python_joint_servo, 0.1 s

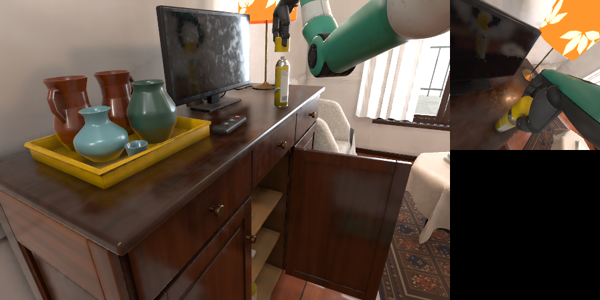R joints 55 64 79 1 -105 -1, 542 -616 1300, 0 0 -100, 60 -80 0, 48, tips 22 22 153, 29 91 154, 5 91 154. Camera 179 407 1312, 49 -78 -39, -86 -51 -4
arm.servo_j([0.959, 1.113, 1.372, 0.016, -1.840, -0.017])
arm.gripper.move(0.048)
arm.move_thumb(0.022, 0.022, 0.153)
arm.move_index(0.029, 0.091, 0.154)
arm.move_middle(0.005, 0.091, 0.154)

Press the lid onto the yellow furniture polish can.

arm.servo_j([0.962, 1.105, 1.381, 0.013, -1.834, -0.017])
arm.gripper.move(0.033)
arm.move_thumb(0.024, 0.048, 0.147)
arm.move_index(0.030, 0.075, 0.151)
arm.move_middle(0.006, 0.081, 0.152)
